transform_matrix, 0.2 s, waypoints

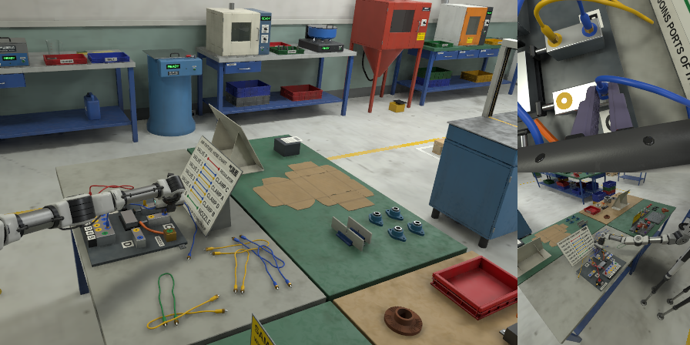R 825 517 77, -5 63 -78, 100 8 0, 13. Base. Camera 574 -1074 1003, 34 84 -43, 93 -35 5
matrix: -0.064 0.997 -0.053 0.825 0.773 0.083 0.629 0.517 0.631 -0.001 -0.775 0.077; gripper: 0.013
base: 0.000 0.000 0.000

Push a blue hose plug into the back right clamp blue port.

matrix: -0.062 0.997 -0.050 0.825 0.787 0.080 0.612 0.517 0.614 -0.001 -0.789 0.060; gripper: 0.000
